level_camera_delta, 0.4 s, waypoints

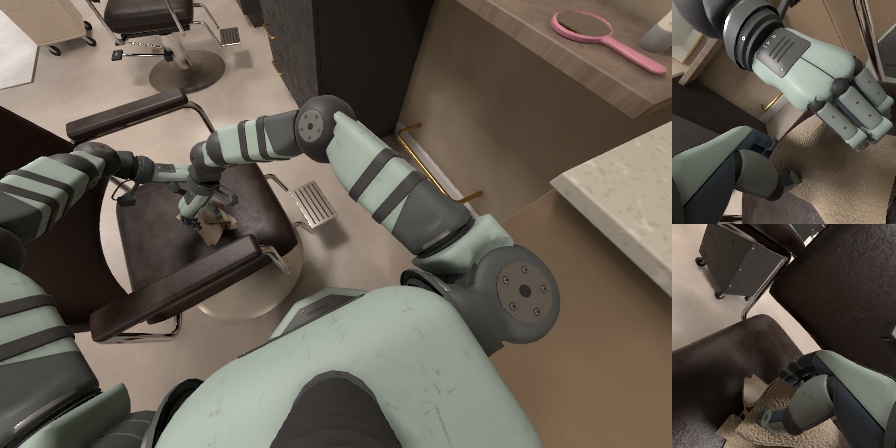R -344 545 270, 0 100 0, -86 0 -51, 45, tips 12 11 105, 18 68 105, 3 68 105, -11 68 102. L -396 537 353, 4 100 -4, -86 1 -52, 9, tips 13 -29 104, 18 -52 106, 4 -50 105, -11 -48 103. Camera 632, 0 90 43, 100 0 0

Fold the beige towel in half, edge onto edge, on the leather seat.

R500494500500500500502t500499500i500501500m500500500r500501500 L499482500487500492491t502480492i499513495m500505498r500502499
